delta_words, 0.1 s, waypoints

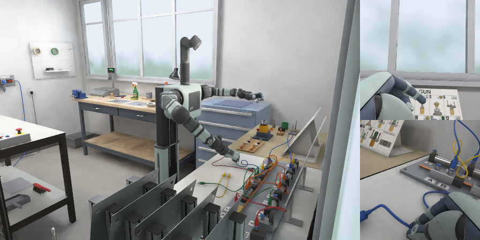R 329 612 1395, 27 80 54, 90 -1 -43, 0, tips 12 36 105, 14 46 106, 5 38 53, -8 36 47. L 574 316 1776, 4 41 -91, -88 45 16, 16, tips 13 -19 104, 13 -60 105, 5 -36 62, -8 -33 56. Base. Camera 632, 0 25 97, 100 1 0

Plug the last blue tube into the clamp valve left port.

R right 0t501499498i500501498m500500503r500500504 L right 0 open 1t500500500i500500500m500500500r500500500 B500500500
